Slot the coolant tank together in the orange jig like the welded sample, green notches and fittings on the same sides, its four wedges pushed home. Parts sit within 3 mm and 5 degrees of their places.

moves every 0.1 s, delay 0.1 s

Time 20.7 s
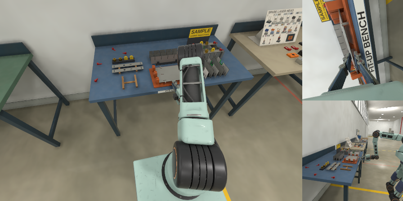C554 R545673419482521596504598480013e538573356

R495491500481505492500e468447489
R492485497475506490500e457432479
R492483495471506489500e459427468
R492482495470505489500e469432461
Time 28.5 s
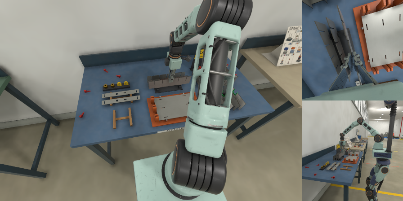C554 R536650407500600501518501402003e543529334

R512491440
R511496438
R511498439
R511499441
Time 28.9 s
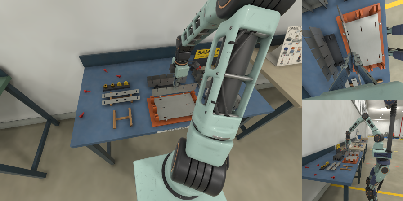C554 R540645382500600502518502402003e545515317

R511499442
R510500448e501486470
R507504462
R504507479
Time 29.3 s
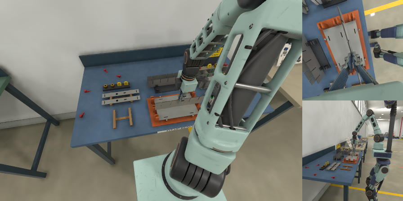C554 R545645358501600502518502402003e544506302

R502505492
R500501498
hold
R500498500
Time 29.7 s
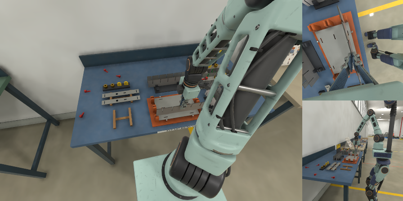C554 R546648352501600501518501402003e544506301

hold
hold
hold
R500502500
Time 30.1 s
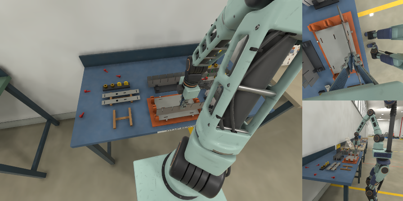C554 R546647352501600501518501402003e544506301

R500507501499500500500
R500511501
R500513500499500500500
R500514499498500500500
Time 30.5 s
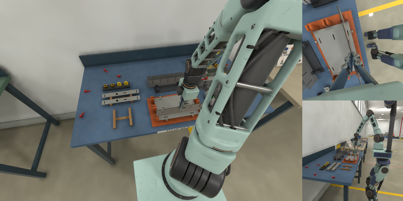C554 R546652353501600500518500402003e545507304

R500515499
R500512498
R500507498
R500502498
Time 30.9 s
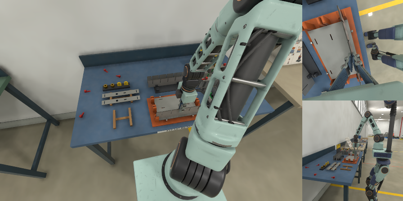C554 R546658353500600499518499402003e547511310

hold
R500500498
hold
R500501498499500500510
hold
